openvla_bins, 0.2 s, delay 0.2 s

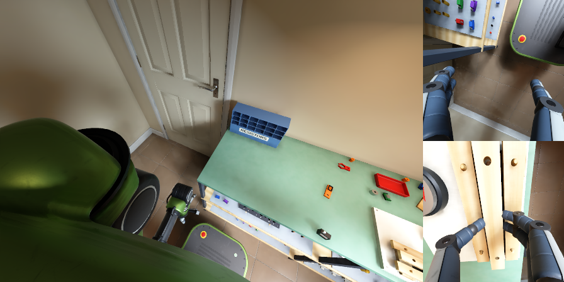R 867 494 518, 0 61 79, -45 70 -55, 26, tips 0 -22 145, 12 22 146, -12 21 147. L -132 382 808, 8 40 91, -31 88 -35, 126, tips 0 75 145, 12 -74 147, -12 -74 147. Base. Camera 1577, 0 -61 -79

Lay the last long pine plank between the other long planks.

128 128 129 128 128 128 24 128 128 128 128 128 128 128 128 128 128 128 128 128 128 128 255 128 128 128 128 128 128 128 128 128 128 128 128
